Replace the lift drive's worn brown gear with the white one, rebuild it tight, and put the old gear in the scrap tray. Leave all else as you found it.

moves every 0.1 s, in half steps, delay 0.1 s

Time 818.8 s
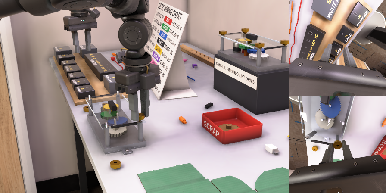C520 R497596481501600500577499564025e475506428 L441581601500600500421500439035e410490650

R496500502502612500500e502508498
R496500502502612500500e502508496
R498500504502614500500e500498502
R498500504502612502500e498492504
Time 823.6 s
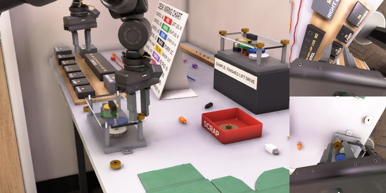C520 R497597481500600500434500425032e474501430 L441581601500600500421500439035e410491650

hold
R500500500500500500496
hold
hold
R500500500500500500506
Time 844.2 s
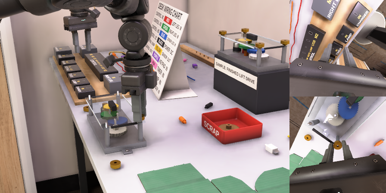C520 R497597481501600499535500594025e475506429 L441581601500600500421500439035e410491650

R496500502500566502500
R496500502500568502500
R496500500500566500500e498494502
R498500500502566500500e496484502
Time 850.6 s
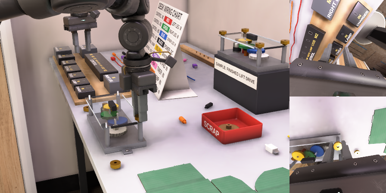C520 R497597481501600500544500410023e475508428 L441581601500600500421500439035e410491650

hold
R498500500500506500500
R498500500500506500500
R498500500500506500500
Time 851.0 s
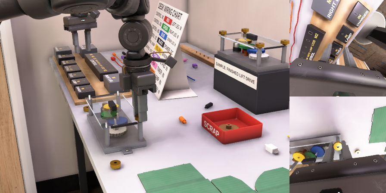C520 R497597481501600500541500409023e475508428 L441581601500600500421500439035e410491650

R498500500500506500500
R498500500500506500500
R498500500500506500500
R498500500500506500500
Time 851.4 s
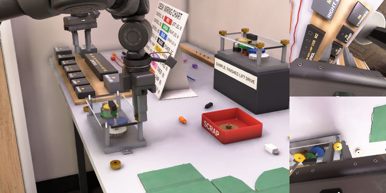C520 R497597481501600500539500408023e475508428 L441581601500600500421500439035e410491650

hold
hold
hold
hold
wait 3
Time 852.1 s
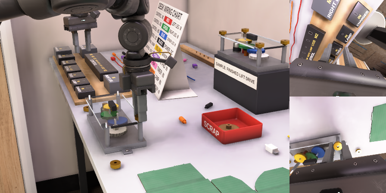C520 R497597481501600500537500407023e475508428 L441581601500600500421500439035e410491650

hold
R498500500500506500500
R498500500500510500500
R498500500500514502500
R498500500500516502500
R498500500500512500500
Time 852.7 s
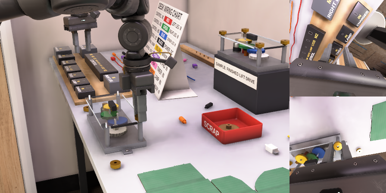C520 R497597481501600500533500406023e475509428 L441581601500600500421500439035e410491650

R498500500500510500500
hold
R498500500500508500500
hold
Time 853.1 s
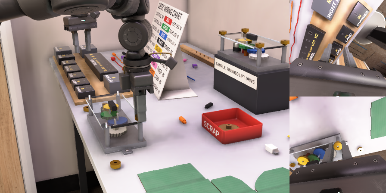C520 R497597481501600500528500404024e475509428 L441581601500600500421500439035e410491650

R498500500500508500500
R500500500500500500500
hold
hold
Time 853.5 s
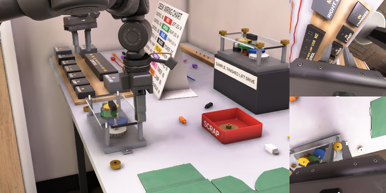C520 R497597481501600500526500404024e475509428 L441581601500600500421500439035e410491650

hold
hold
R500500500500498500515
R500500500500498500513
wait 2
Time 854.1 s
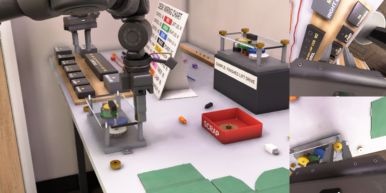C520 R497597481501600500527500404032e475509428 L441581601500600500421500439035e410491650

hold
hold
R498490500
R498476500500500502500e492470505
R494460504500484502505e491454509
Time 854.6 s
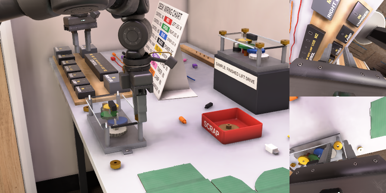C520 R497596481501600500528500404036e475509428 L441581601500600500421500439035e410491650

R487450517500454502500e491454515
R480458526500430502500e495464518
R476480530500420500497
R475496534500420500500
